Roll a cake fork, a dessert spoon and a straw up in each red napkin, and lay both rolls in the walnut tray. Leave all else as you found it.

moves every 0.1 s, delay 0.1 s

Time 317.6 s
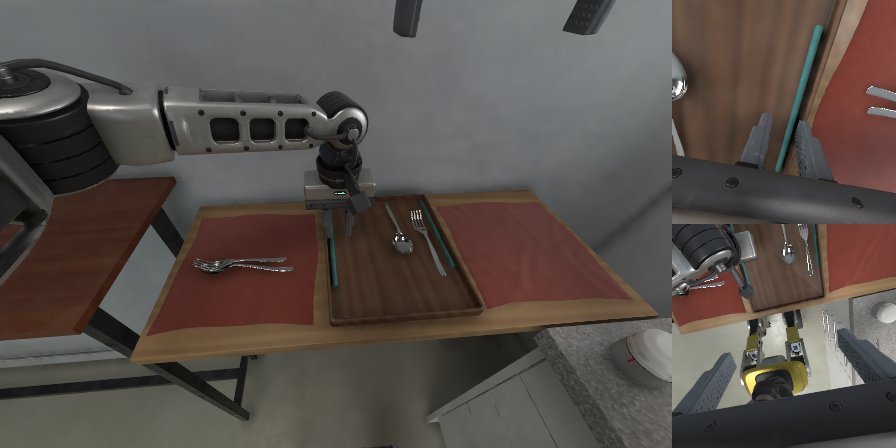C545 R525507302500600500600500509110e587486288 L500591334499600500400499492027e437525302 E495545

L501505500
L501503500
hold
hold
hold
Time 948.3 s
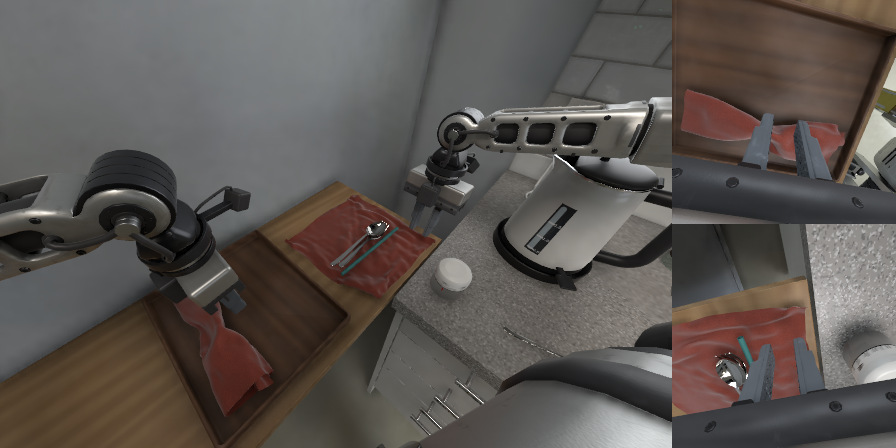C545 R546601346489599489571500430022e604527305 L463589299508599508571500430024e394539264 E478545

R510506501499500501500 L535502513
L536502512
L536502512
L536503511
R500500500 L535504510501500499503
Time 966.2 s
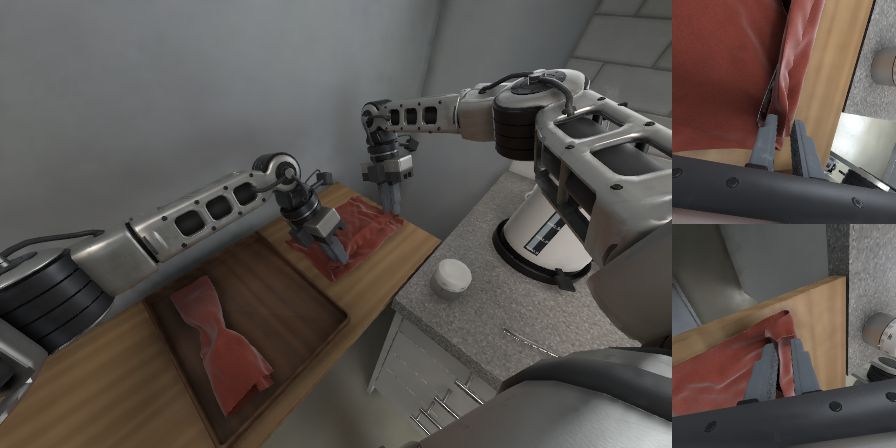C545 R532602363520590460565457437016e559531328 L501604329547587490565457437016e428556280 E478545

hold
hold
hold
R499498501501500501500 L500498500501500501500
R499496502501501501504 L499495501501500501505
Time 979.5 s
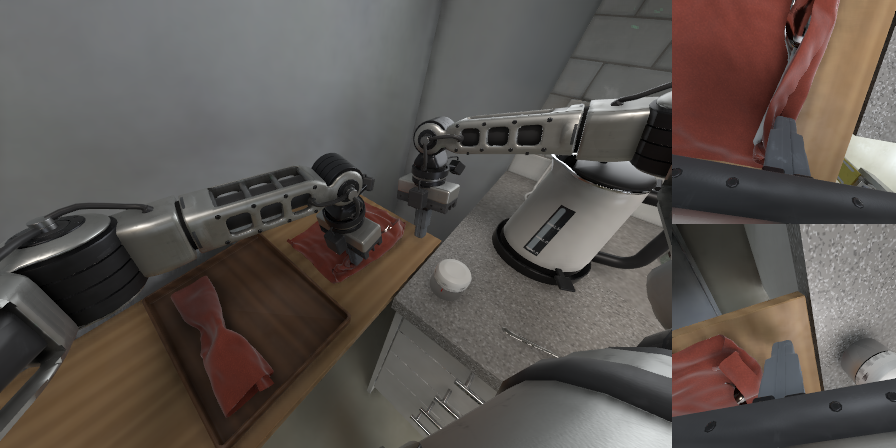C545 R547606347505597476569479431000e594529314 L509606330519598508571491430000e439548284 E478545

L497500504
L497501504499500499500
L497501504499500499500
L497500504500500498500
L496500504500500498500
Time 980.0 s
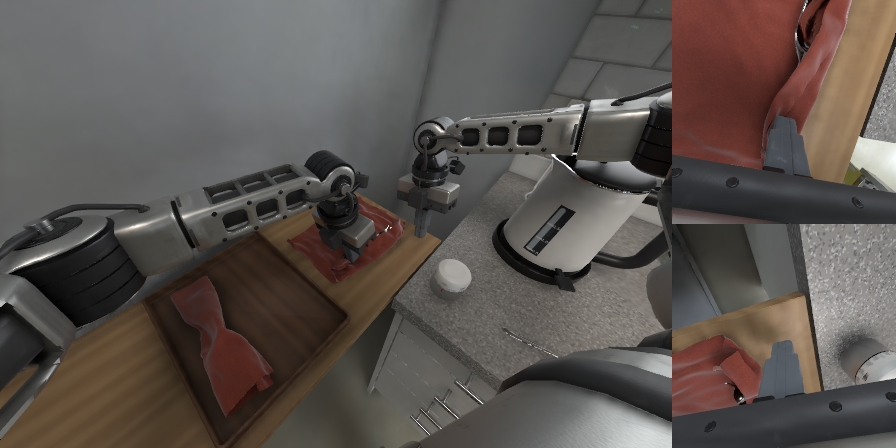C545 R547606347505597476569479431000e594529314 L507606332522597507571489430000e438548284 E478545

L496500504499500499500
L497501505499500499500
L498501504
L497501503500500499500
L497500502
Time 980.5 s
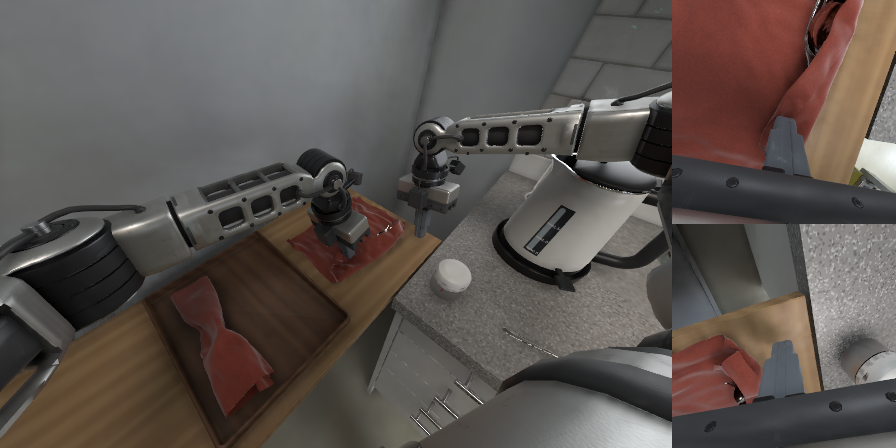C545 R547606347505597476569479431000e594529314 L505606334524597506571487430000e438549284 E478545

L498500501
hold
hold
hold
R500495500500500500514 L500495500500500500514
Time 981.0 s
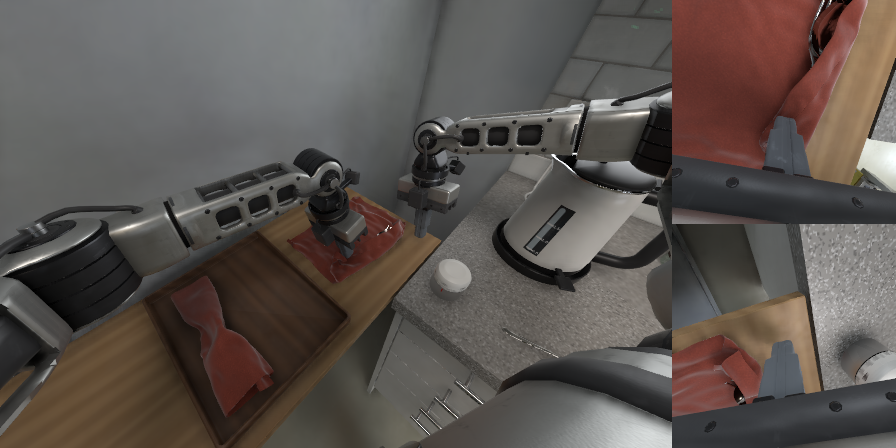C545 R547606347505597476569479431000e594529314 L505606335524597506571487431000e437549284 E478545

R500489501501501501508 L499489499500499500508
R498484502502502502500 L498486499500498501500
R495482503502503502504 L497486500500496502504
R491485507503507501500 L493487501501492503500
R487489513505511501507 L489490502501488504505
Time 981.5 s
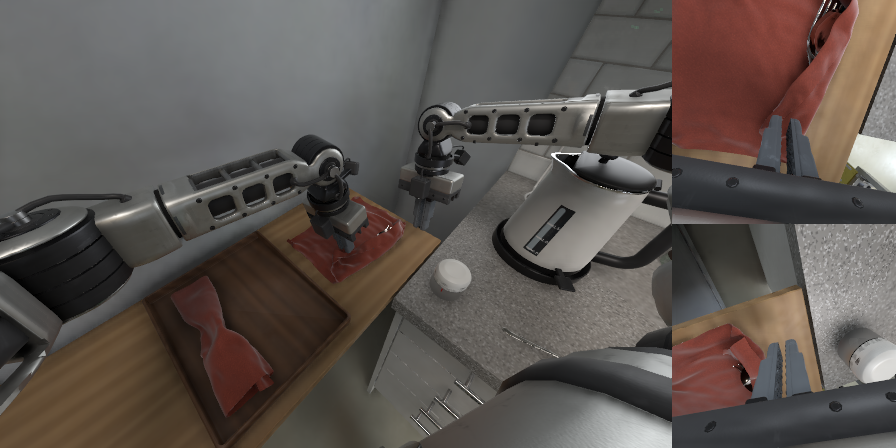C545 R544598349501598479565484426006e595527313 L503599335521597508576489436010e435545284 E478545

R482491518505513501500 L485493504501487504500
R478493523505514501510 L482494506501486504503
R475496526506513501500 L480495507501486504500
R473498527506513501503e478495513 L478496509501487504503
R473498526505513501500 L479499508501487504500
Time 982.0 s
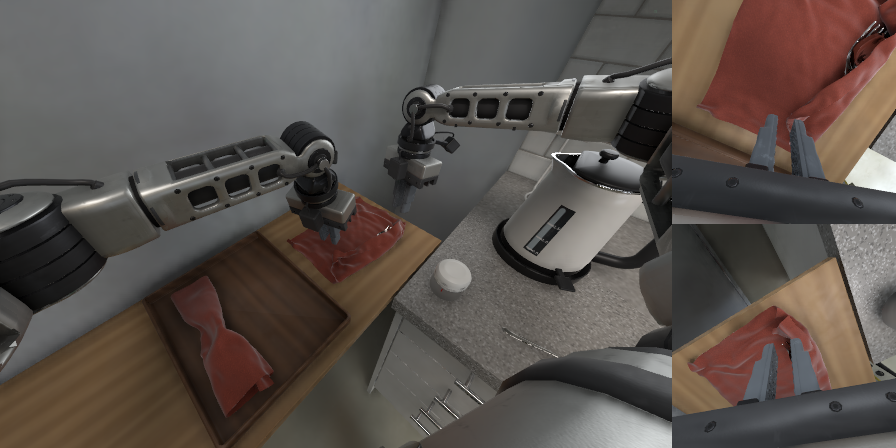C545 R532595362495599490545493411019e586525319 L493596338511598514590496457019e431541284 E478545

R474499525504513500500 L481501507501486503500
R476502522503514500500 L481503507500486502500
R478504520503514500504 L480504507499487501505
R479508520502514499500 L480507507498486500500
R478510521502513499500 L480509508498486500500
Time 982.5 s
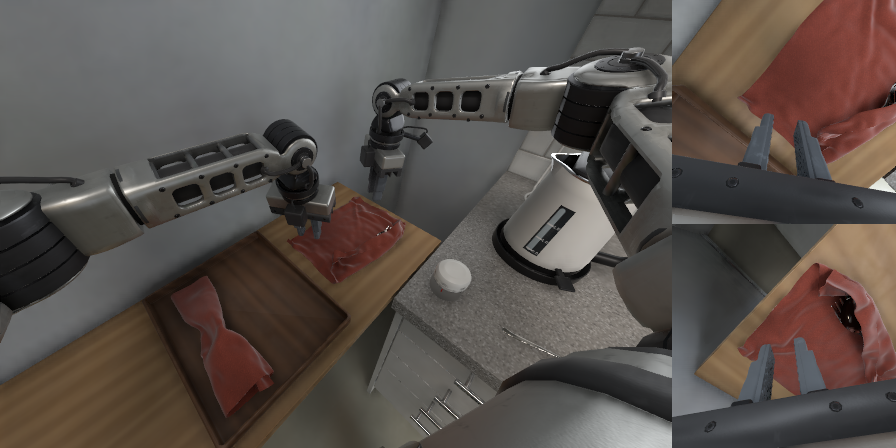C545 R519597374494600496520498402023e571526325 L482598342504599515598499482024e428541284 E478545

R479511519502512500500 L481510509499487501500
R482512515501511500503 L483509508499489501500
R487509511501509500500 L488508505499492500500
R491506508501506500500 L492506503500494500505
L496503501
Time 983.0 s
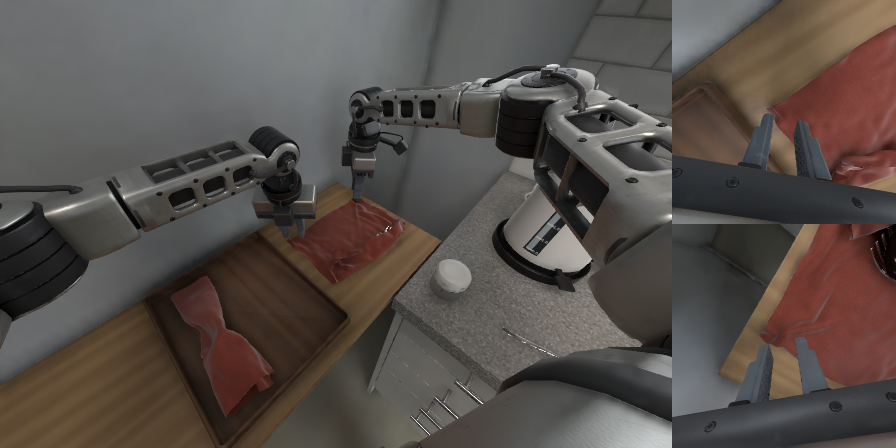C545 R511602381495600499502499400026e559530328 L474603345500599514600499501024e427543283 E478545

hold
L500500500500500500497
hold
hold
hold
R501502501 L502501501499500500500
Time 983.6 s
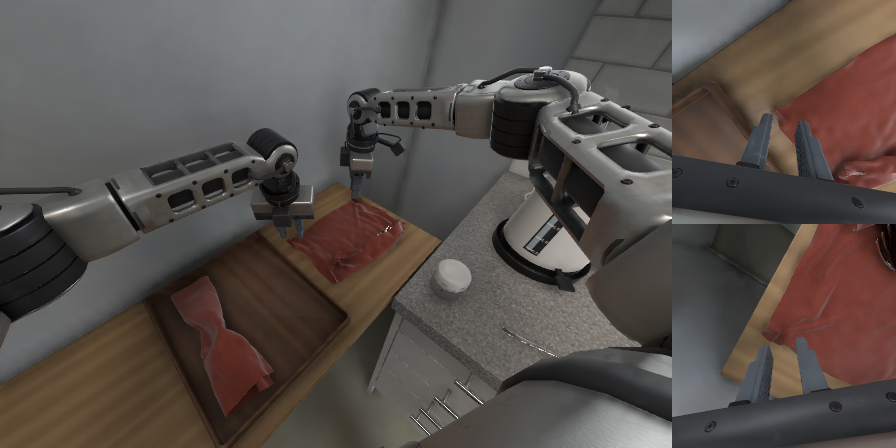C545 R511602382494600499501499400026e559530328 L474603345500599514600500502026e427543283 E478545

R502504502500500499503 L503503501498501500500
R504508503 L503506501497501500503
R504510503501500498495 L503509501496500500500
R503511502 L503510501497500500496
R501511500 L502510500498500500500
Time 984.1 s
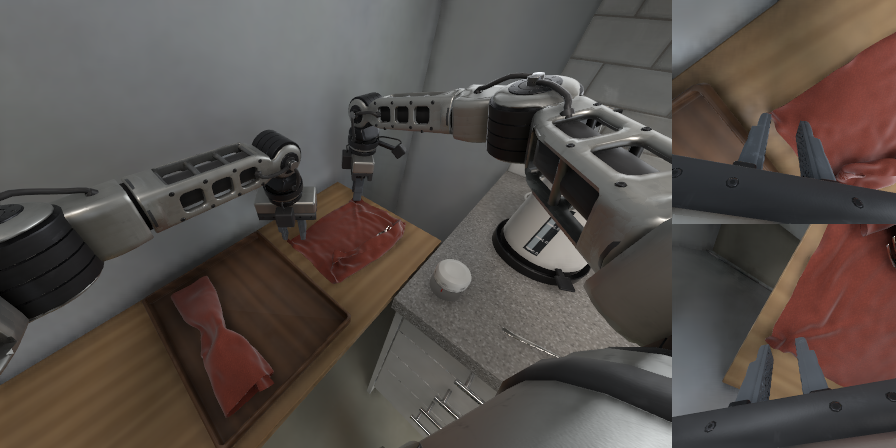C545 R512605383497600500501500400024e557533328 L476606346500600509600500501027e432545284 E478545

R500509500 L500508500498500500500
R500505501 L499506501
R500503501
R500501500
hold
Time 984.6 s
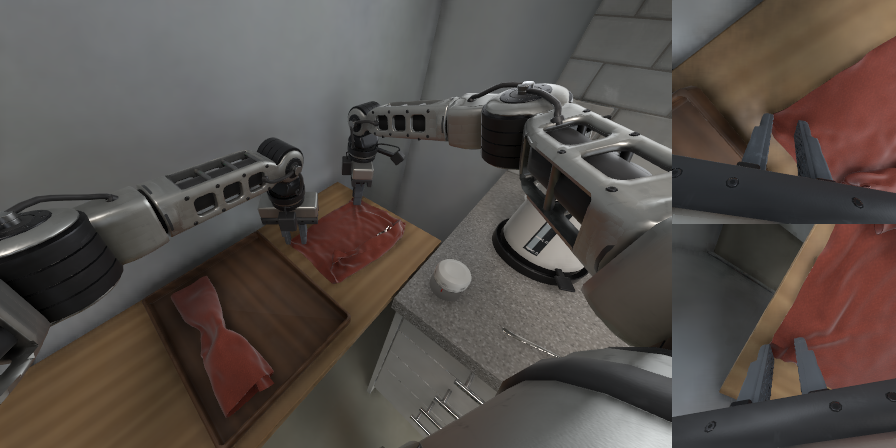C545 R512609383497600500501500400024e557534328 L476609346500600507600500501025e434546284 E478545

hold
L500500500
R500501500 L500501500
R500503500 L500503500
R500504500 L500504500
R500504500 L500504500
R500503500 L500503500
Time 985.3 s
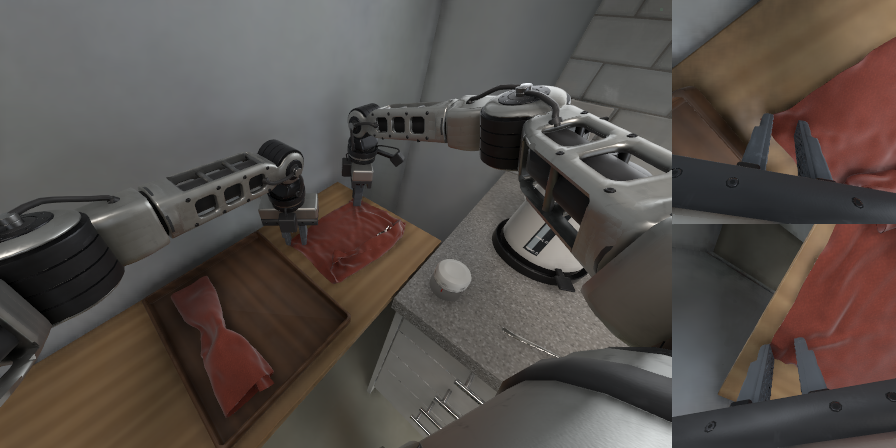C545 R512610383497600500501500400024e556535328 L476610346500600507600500501025e434547284 E478545

R499503500500500500495 L500504501500500500494
R499504499 L501504501
R500505499500500500497
R500505498 L502503500500500500497
R500504498500500500496 L503504500500500500492
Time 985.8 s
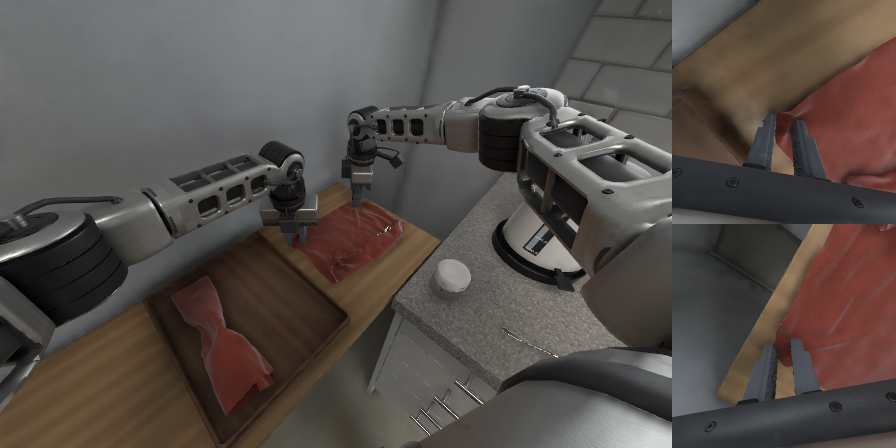C545 R512611383497600501501501400016e556535328 L476611347500600507600500501016e435547284 E478545

R500504498 L503504500
R500504498499500500497 L503503500
hold
R501504498500500500497 L502503500500500500497
R501504497 L503504500500500500497
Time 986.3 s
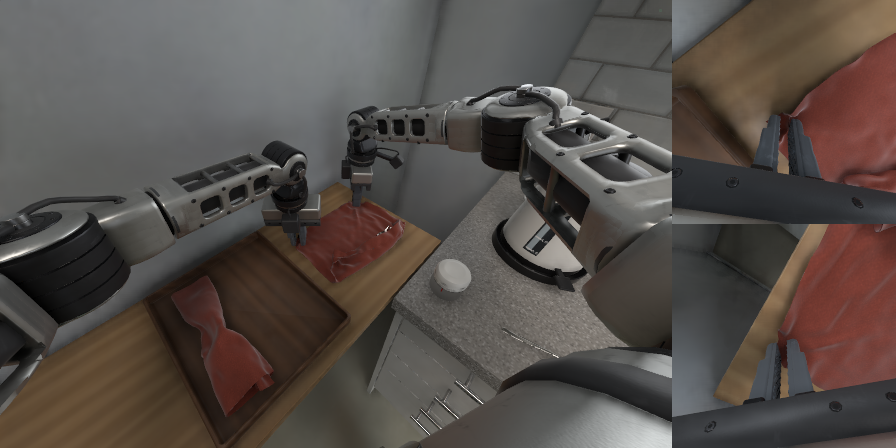C545 R512611382497600500501500400002e557535328 L477611346500600507600500501006e435547284 E478545

R501504497499500500505 L503503501499500500497
hold
R500504498500500500495 L502503500500500499500
R500505498 L503503500
R500505498
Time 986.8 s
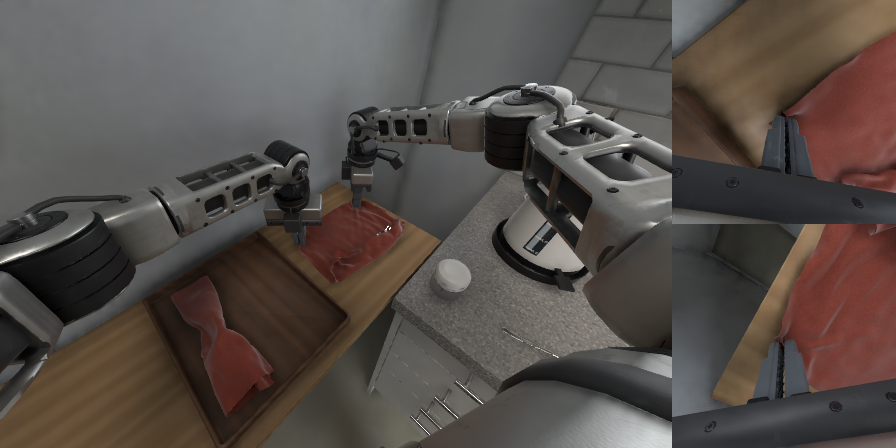C545 R512611381497600501501501400002e558534328 L478611346500600507600500501002e436547284 E478545

R501504498499500500500 L502504500
hold
hold
hold
hold
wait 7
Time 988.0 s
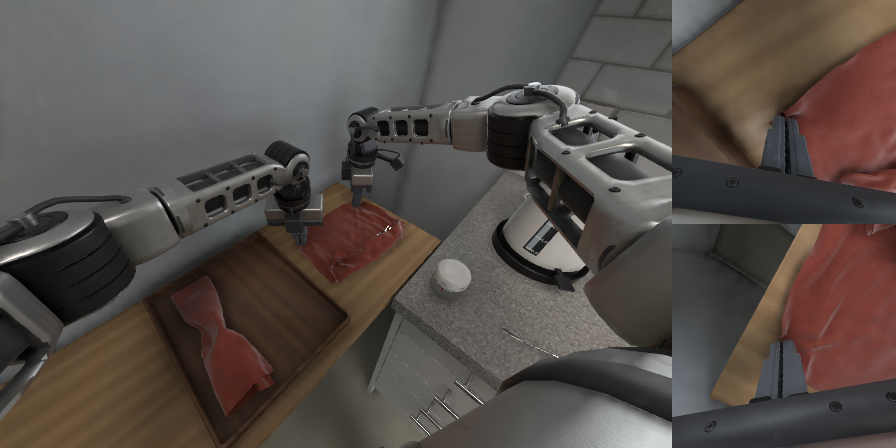C545 R512611381496600501501501400002e559534328 L478611346500600507600500501002e437547284 E478545

hold
hold
hold
hold
hold
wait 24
